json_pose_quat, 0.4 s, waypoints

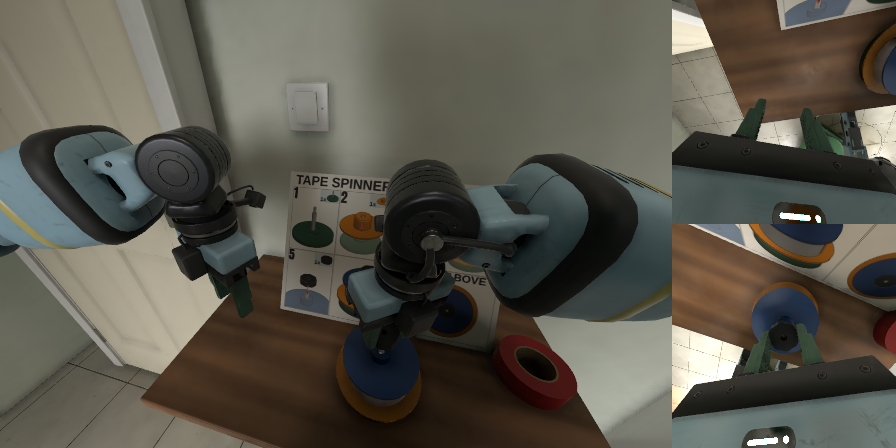R 447 -1 122, 11 7 -99, 55 -84 0, 35. L 438 231 143, 0 0 -100, -40 -92 0, 49. Base. Head 13 30. Camera 238 21 415, 84 20 -50, 23 -97 0
{"right": {"position": [0.447, -0.001, 0.122], "rotation": [0.017, -0.956, -0.286, -0.060], "gripper": 0.035}, "left": {"position": [0.438, 0.231, 0.143], "rotation": [0.001, -0.979, 0.203, 0.000], "gripper": 0.049}, "base": [0.000, 0.000, 0.000], "head": [0.230, 0.521]}

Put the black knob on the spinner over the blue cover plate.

{"right": {"position": [0.448, -0.001, 0.114], "rotation": [0.017, -0.958, -0.279, -0.060], "gripper": 0.029}, "left": {"position": [0.438, 0.230, 0.143], "rotation": [0.001, -0.979, 0.203, 0.001]}}
